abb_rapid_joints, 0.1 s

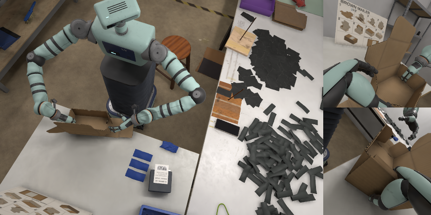R joints 66 55 -62 81 -89 68 95, 543 -166 765, 2 2 -100, -4 100 2, 4, tips 12 33 103, 17 48 103, 3 52 104. L joints 70 77 -81 120 15 -2 138, 477 100 878, -17 -88 -45, -99 15 8, 77, tips 13 5 104, 18 -83 105, 4 -86 105. Torso joints 175. Base. Camera 819 379 1992, -42 -4 -91, -30 95 10
T_ROB_R: MoveAbsJ [66.2,54.9,-62.0,81.4,-89.1,68.3,94.5], vmax, fine, tool0;
T_ROB_R: g_MoveTo 4.4;
T_ROB_R: Set_thumb [11.8,33.0,103.0];
T_ROB_R: Set_index [17.2,48.3,103.5];
T_ROB_R: Set_middle [3.5,51.6,104.1];
T_ROB_L: MoveAbsJ [69.9,77.4,-80.7,120.0,15.5,-2.0,138.1], vmax, fine, tool0;
T_ROB_L: g_MoveTo 77.3;
T_ROB_L: Set_thumb [12.8,5.4,104.0];
T_ROB_L: Set_index [17.6,-83.4,105.1];
T_ROB_L: Set_middle [3.7,-85.5,104.9];
Set_torso [175.3];
Set_base [0.0,0.0,0.0];

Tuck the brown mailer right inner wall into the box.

T_ROB_R: MoveAbsJ [65.9,54.7,-62.0,80.9,-89.0,68.2,94.1], vmax, fine, tool0;
T_ROB_R: g_MoveTo 0.0;
T_ROB_R: Set_thumb [16.2,56.7,91.0];
T_ROB_R: Set_index [17.0,35.8,98.0];
T_ROB_R: Set_middle [3.7,44.5,100.9];
T_ROB_L: MoveAbsJ [79.0,77.4,-89.3,120.1,11.5,-0.8,132.7], vmax, fine, tool0;
T_ROB_L: g_MoveTo 70.9;
T_ROB_L: Set_thumb [12.8,2.4,104.0];
T_ROB_L: Set_index [17.6,-80.4,105.1];
T_ROB_L: Set_middle [3.7,-83.5,104.9];
Set_base [-0.1,-0.1,0.0];
